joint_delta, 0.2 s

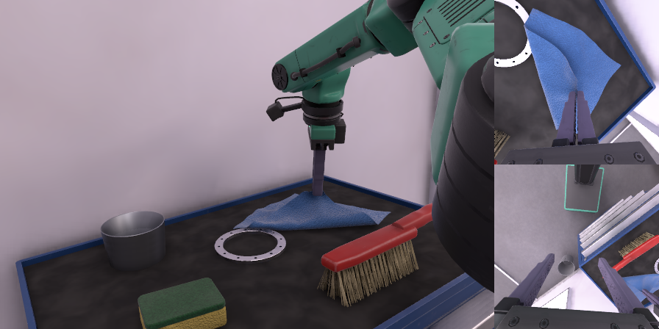R joints 139 26 -97 98 136 -99 74, 385 -35 1230, 0 0 -100, 0 100 0, 80. L joints 116 -8 131 64 54 60 55, 620 319 1021, 21 6 -98, 97 12 22, 2. Torso joints 799. Camera -102 295 1273, 94 21 -27, 20 -98 -6

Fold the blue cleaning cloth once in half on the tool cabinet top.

R500499500498500499499500 L488493509505558425407501
